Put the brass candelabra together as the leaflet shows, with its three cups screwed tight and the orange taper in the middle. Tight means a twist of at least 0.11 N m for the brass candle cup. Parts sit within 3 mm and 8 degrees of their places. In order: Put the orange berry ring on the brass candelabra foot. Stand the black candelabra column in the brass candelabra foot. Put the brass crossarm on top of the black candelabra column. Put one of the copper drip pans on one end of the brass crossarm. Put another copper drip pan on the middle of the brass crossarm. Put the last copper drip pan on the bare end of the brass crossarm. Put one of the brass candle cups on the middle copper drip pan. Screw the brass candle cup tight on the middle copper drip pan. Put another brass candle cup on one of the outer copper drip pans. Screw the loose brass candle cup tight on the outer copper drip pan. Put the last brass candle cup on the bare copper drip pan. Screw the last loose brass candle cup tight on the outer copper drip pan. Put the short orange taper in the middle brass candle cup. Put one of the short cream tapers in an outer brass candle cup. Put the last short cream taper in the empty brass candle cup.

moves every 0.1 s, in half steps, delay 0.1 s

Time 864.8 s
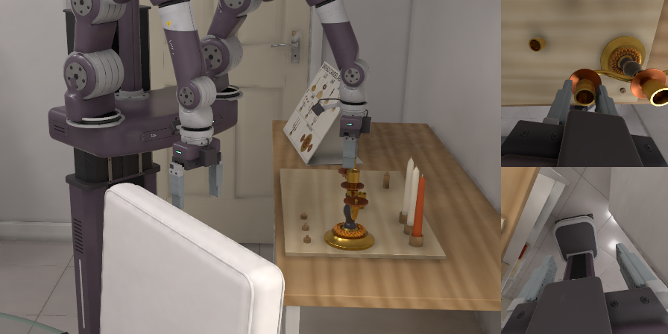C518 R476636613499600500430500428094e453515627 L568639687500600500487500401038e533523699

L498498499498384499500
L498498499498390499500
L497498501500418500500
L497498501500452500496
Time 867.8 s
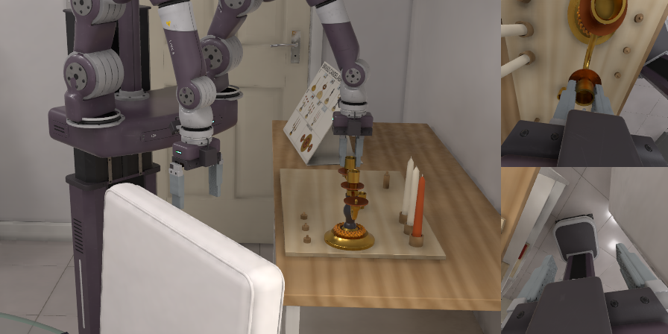C518 R476636613499600500430500428094e452515627 L568639687500600500403500524028e533523699

L498496499500620500500
L496498499500622500505
L496498500500622500500
L496498500500612500500
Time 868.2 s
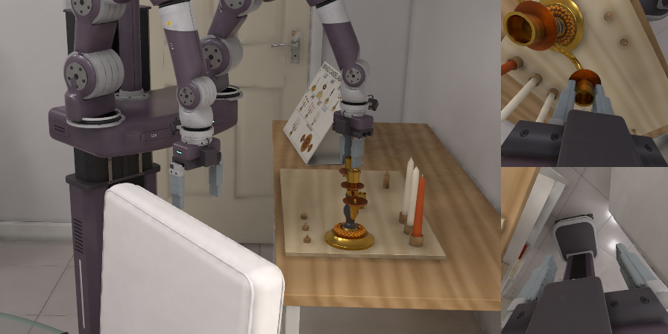C518 R476636613499600500430500428094e453515627 L568639687500600500446500584028e533523699

L497498501500572500500
hold
L498498499500506500505
hold
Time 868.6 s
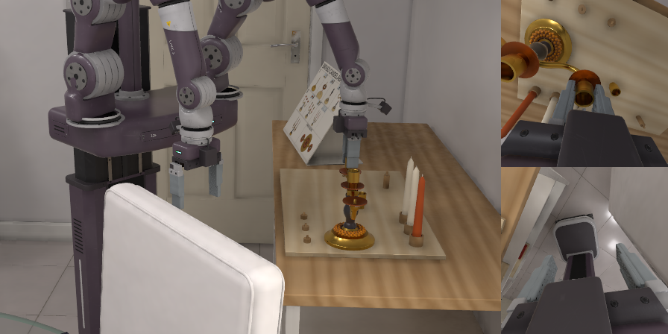C518 R476636613499600500430500428094e453515627 L568639687500600500485500599029e533523699

L498498499500502500515
hold
hold
hold
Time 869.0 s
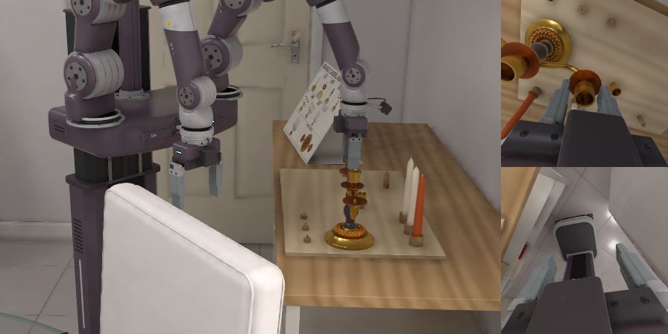C518 R476636613499600500430500428094e453515627 L568639687500600500486500599044e533523699

L497484501
L497470501500494500500
L500456506500472500500
L502452511500446500500
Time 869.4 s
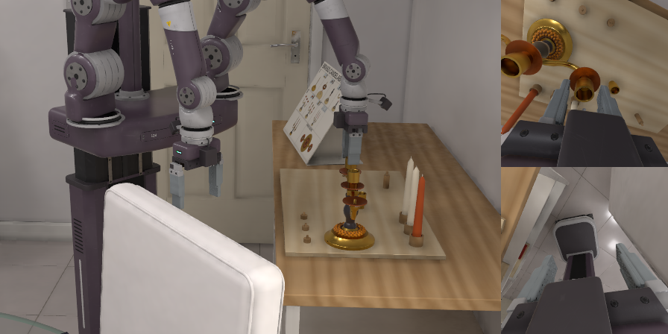C518 R476636613499600500430500428094e453515627 L568635687500600500482500598044e531521700

L509466527500426500500
L517486540500416500500
L519506546500414500500
L516522542500414500500
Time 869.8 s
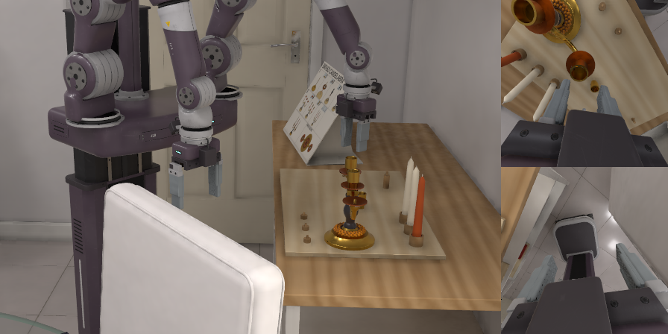C518 R476636613499600501430500428094e453515627 L571629693500600499434501575044e529517704

L513530539502412501500
L513532535502412501500
L512532532500414500500
L510534531501414498500
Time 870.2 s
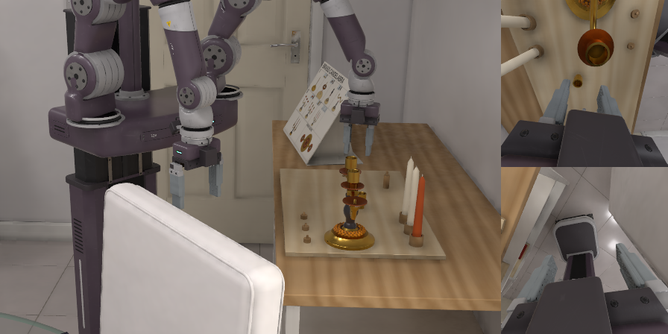C518 R476636613499600500430500428094e453515627 L575636701499600500402499521044e534522707

L510534529501414498500
L509536529500412500500
L509538527500412500500
L509538527503412499500
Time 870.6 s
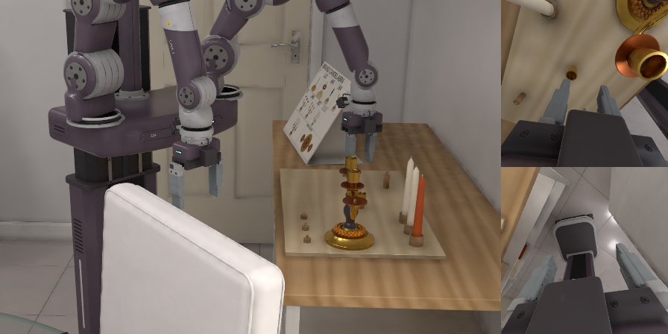C518 R476636614499600500430500428094e452515627 L577644708499600499409499458044e540527711

L507540526503414499500
L507542526501414498500
L508548524501414498500
L507550522501416498500
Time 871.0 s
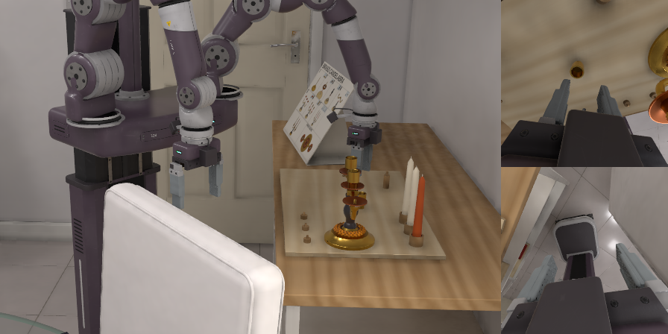C518 R476636614499600500430500428094e452515627 L580655714500600500459500409044e546537715

L505546515500428500500
L501538509500446500500
L498520506501470498500
L497504501
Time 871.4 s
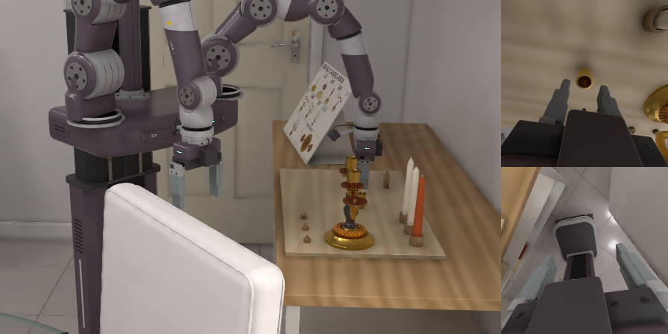C518 R476636614499600500430500428094e453515627 L581663716499600500497500400044e549543716

hold
hold
L498520499
L501542498
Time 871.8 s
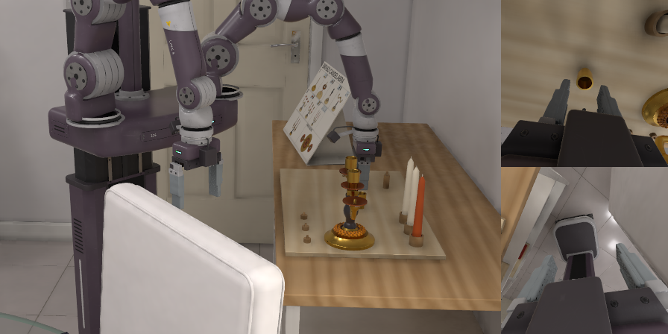C518 R476636613499600500430500428094e452515627 L581663716500600500499500400044e550544716

L501546498
L500534500
L496518500
hold
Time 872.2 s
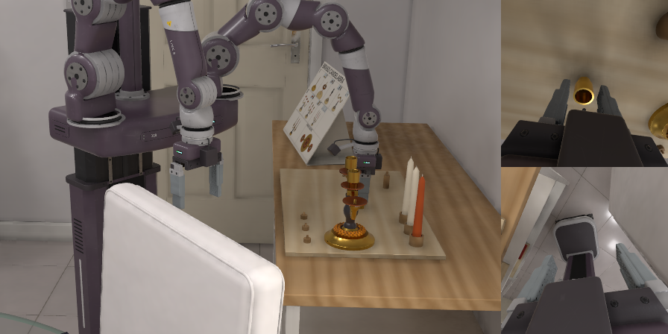C518 R476636614499600500430500428094e453515627 L582673716499600500499500400044e553551716

hold
L498498499500500500460
L500498500500500500460
L500498500500500500464
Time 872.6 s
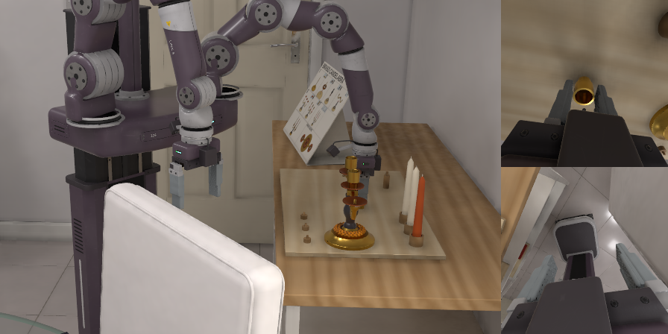C518 R476636614499600500430500428094e452515627 L581673716500600500499500400028e553552716

hold
L497496501
L497486501
L498474499
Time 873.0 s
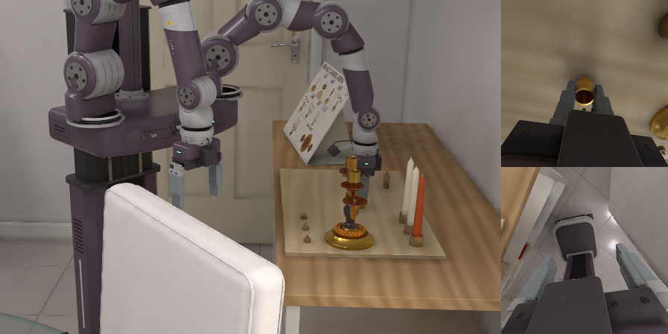C518 R476636614499600500430500428094e453515627 L581672716500600500499500400028e553552716

L496464499
L496460500
L497472501
hold
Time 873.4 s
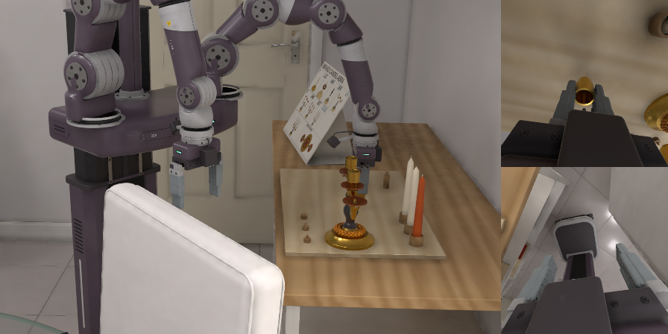C518 R476636613499600500430500428094e453515627 L581665716500600500499500400028e550546716

L498498499
hold
L499494497498498499500
L507478488499488497500
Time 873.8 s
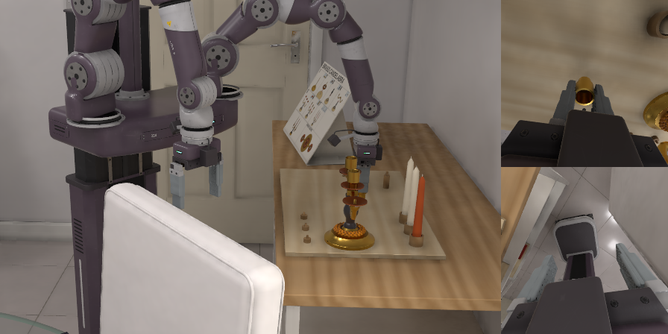C518 R476636614499600500430500428094e453515627 L581665716499600500499500400028e551546716

L517460472501476498500
L527450444500460500500
L536448421499446502500
L535448406500436500500
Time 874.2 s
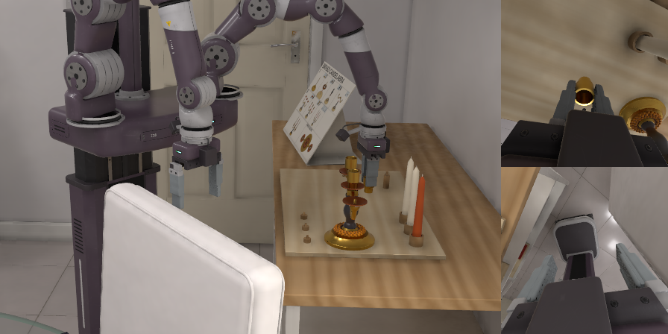C518 R476636614499600500430500428094e453515627 L587656705500600500526500403028e549541709

L528450402500430500500
L517452397498426499500
L505454393498424499500
L493456393498422499500
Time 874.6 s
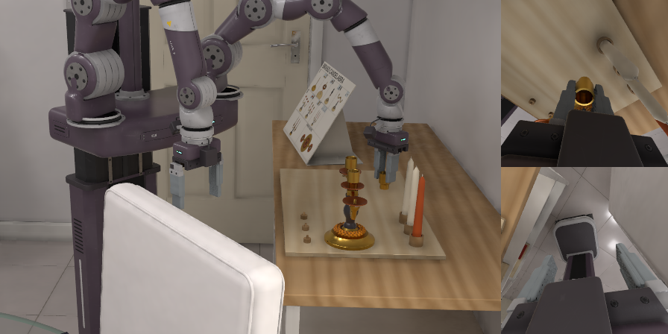C518 R476636614499600500430500428094e452515627 L591646684500600500572500430028e546538697

L481458395498422499500
L470460397498422499500
L458464399500422500500
L446464403500424500500
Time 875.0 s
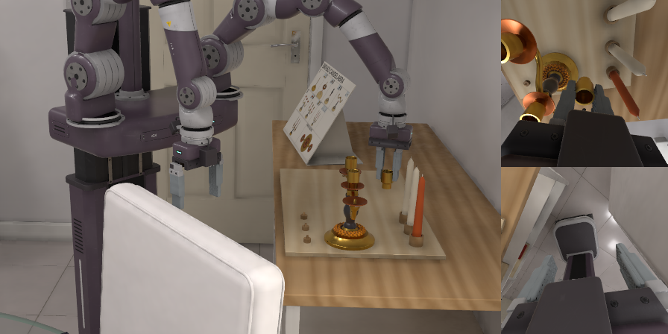C518 R476636613499600500430500428094e452515627 L587639665500600500596500473028e542535689

L433468409498428499500
L422472418498432499500
L418478427497438501500
L425488442499450502500
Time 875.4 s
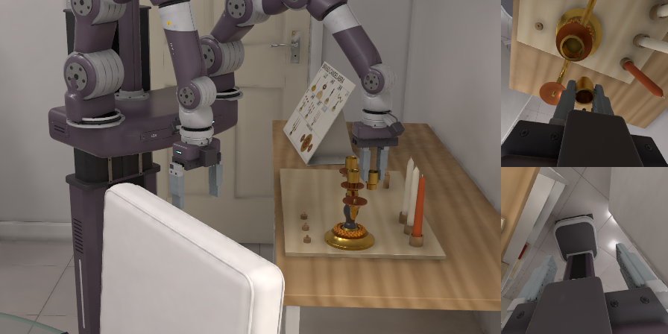C518 R476636613499600500430500428094e452515627 L571633644501600500596499529028e531529677

L440498461499464502500
L465500480499482502500
hold
hold
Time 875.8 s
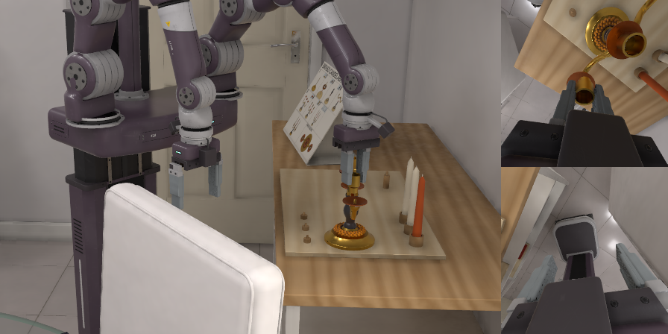C518 R476636613499600501430500428094e452515627 L563633639500600500590500544028e527528674

hold
hold
hold
L500502489
L502504477
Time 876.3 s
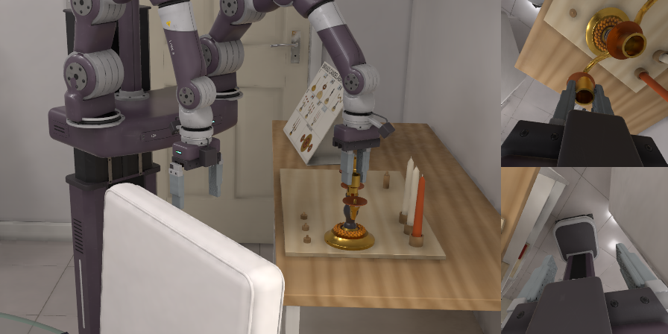C518 R476636613499600500430500428094e452515627 L563633639499600500590501544028e527528674

L504508478
L501510485
L500508496499498497500
hold
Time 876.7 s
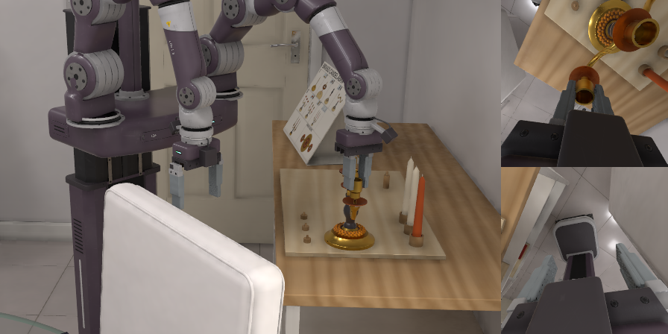C518 R476636613499600500430500428094e452515627 L564635635499600500590501544028e528531672

hold
L497496501
hold
L499498502
L499500502
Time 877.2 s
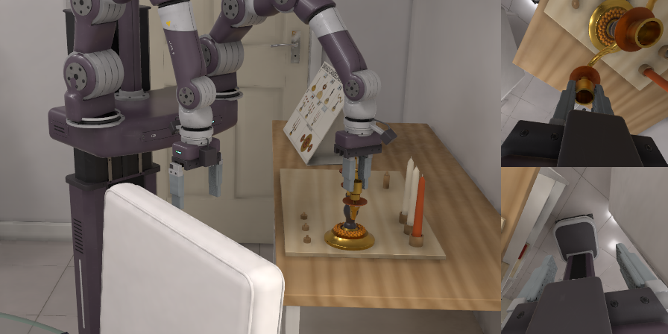C518 R476636613499600500430500428094e452515627 L564635635500600500589500545028e528531671

L499508502
L499514502
L497510501
L497504501
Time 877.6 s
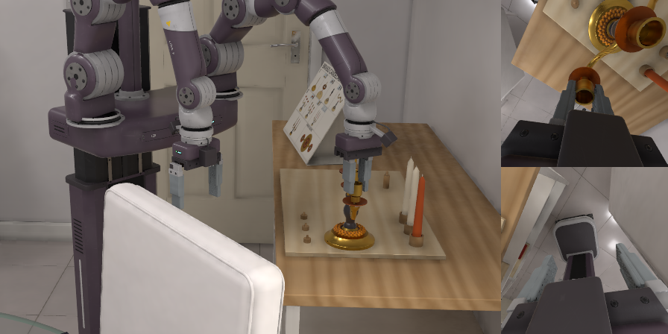C518 R476636613499600500430500428094e452515627 L564637635500600500589500545028e528533671

hold
hold
L497500501500550500500
L497500501500600500500
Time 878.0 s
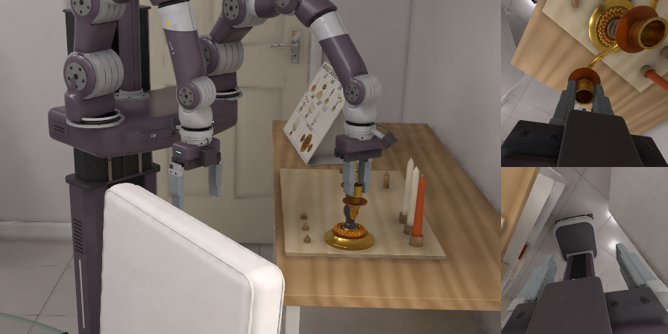C518 R476636613499600500430500428094e452515627 L564638635500600500594500533028e528533671

L497500501500622500500
L497500501500622500500
L499500504500624500500
L499500504500624500500
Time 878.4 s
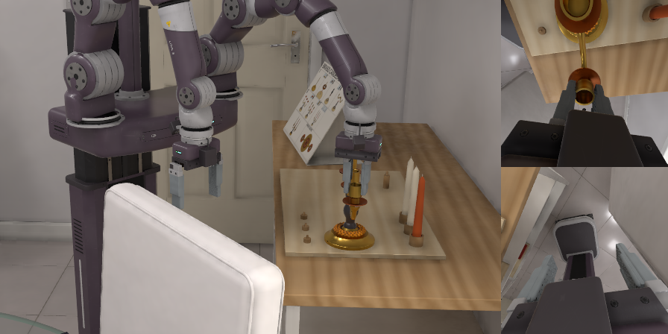C518 R476636613499600500430500428094e452515627 L564638635500600500590500457028e528533671

L499500502500622500500
L499500502500622500500
L499500502500624500500
L499500502500624500500
